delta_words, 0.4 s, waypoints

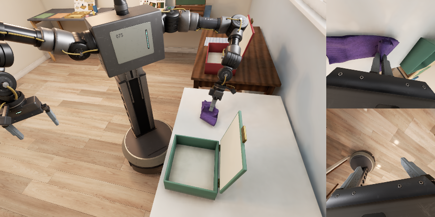R -497 453 394, 0 100 0, -87 0 -49, 110. L 226 719 710, -33 86 -39, -17 -46 -87, 7. Base. Camera 1581, -6 70 71, 100 8 0

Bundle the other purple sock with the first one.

R right 0 tipaway 0 L right 10 down 20 away 14 tipnear 2 ccw 5 tipleft 2 open 23 B500500500
